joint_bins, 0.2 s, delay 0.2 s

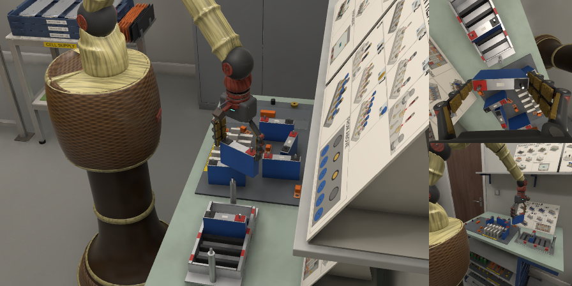R joints 35 24 29 82 1 46 -96, 541 -352 220, -1 1 -100, -87 49 1, 119. Torso joints 407. Base. Camera 707 -1544 1136, -16 79 -59, 99 16 -4

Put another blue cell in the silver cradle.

131 134 128 124 127 128 109 211 128 128 128 128
